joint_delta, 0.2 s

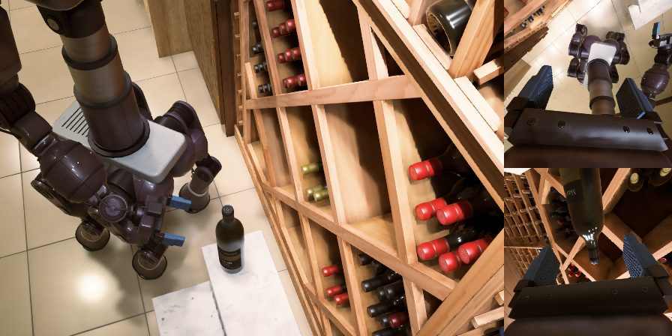R joints -13 2 3 71 -68 31 58, 429 -238 718, 88 37 -29, -38 92 0, 94. L joints 139 37 -147 139 110 -20 83, 361 142 1163, 0 0 -100, 0 -100 0, 94. Torso joints 357. Camera 886 -722 1849, -27 51 -81, 89 45 -1

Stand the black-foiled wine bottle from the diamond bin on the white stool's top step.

done
